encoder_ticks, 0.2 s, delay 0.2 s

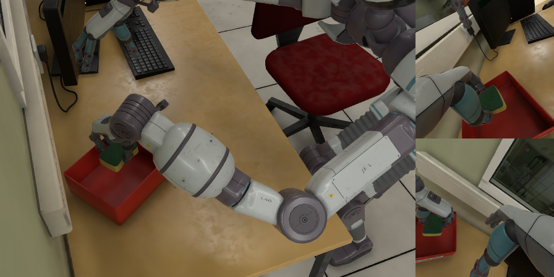R joints 115 46 -53 100 -121 95 -137, 833 -237 306, 0 0 -100, 100 0 0, 119, tips 21 -14 152, 30 130 154, 6 130 155. L joints 100 16 -45 79 63 -82 -11, 882 -51 140, -1 0 -100, -54 84 0, 43, tips 21 -26 154, 30 -89 155, 5 -89 155. Torso joints 285. Camera 944 790 1105, -24 -62 -75, -94 35 1
3359,2567,1449,3188,672,3124,484,119,21,-14,152,30,130,154,6,130,155,3191,2226,1537,2947,2760,1116,1920,43,21,-26,154,30,-89,155,5,-89,155,285

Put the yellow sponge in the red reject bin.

3359,2567,1449,3188,672,3124,484,119,21,-14,152,30,130,154,6,130,155,3182,2227,1534,2949,2746,1128,1926,28,22,-33,153,30,-86,155,5,-85,155,285
